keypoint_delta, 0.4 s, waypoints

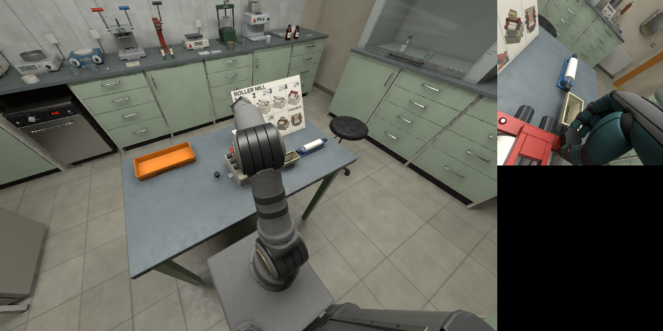R 80 499 550, 0 100 0, 99 0 13, 20, tips 13 22 105, 18 55 105, 3 54 105. Base. Head -29 50. Camera 642, 0 76 65, 100 0 0

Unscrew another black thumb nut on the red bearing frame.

R499501500529500481472500517t501514497i500492498m500497499 B500500500 E504496
